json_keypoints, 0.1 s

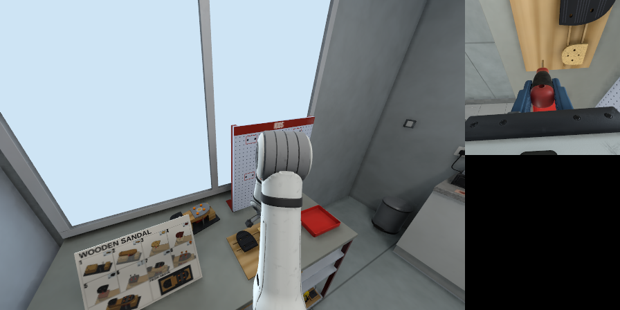R 412 -285 194, 4 -39 -92, 100 8 1, 31. Base. Camera 7 111 843, 82 -38 -43, -42 -91 0
{"arm": {"points": [407.5, -238.4, 304.4, 386.8, -287.0, 193.7, 437.6, -283.0, 194.2]}, "base": [0.0, 0.0, 0.000]}

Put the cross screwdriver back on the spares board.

{"arm": {"points": [394.6, -253.4, 288.2, 377.0, -303.2, 178.5, 418.5, -301.3, 178.8]}}
